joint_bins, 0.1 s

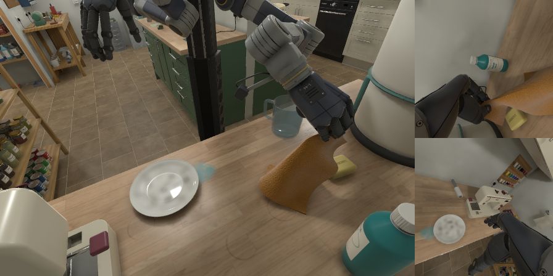R joints -65 82 41 78 -66 -98 0, 517 62 366, 0 0 -100, 100 0 0, 96, tips 15 -12 123, 21 106 124, 4 106 125, -13 107 122, -28 104 102. L joints 61 66 -70 81 15 -91 26, 524 528 182, -27 47 -84, -85 -52 -2, 0, tips 16 -32 123, 21 -47 125, 4 -45 124, -12 -47 122, -27 -49 109. Torso joints 700. Camera 917 421 487, -70 -31 -65, -33 94 -10

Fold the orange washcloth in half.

128 128 128 128 128 128 128 255 128 128 128 128 128 128 128 128 128 128 128 128 128 128 128 134 131 125 135 133 132 117 0 128 128 128 128 128 128 128 128 128 128 128 128 128 128 128 128
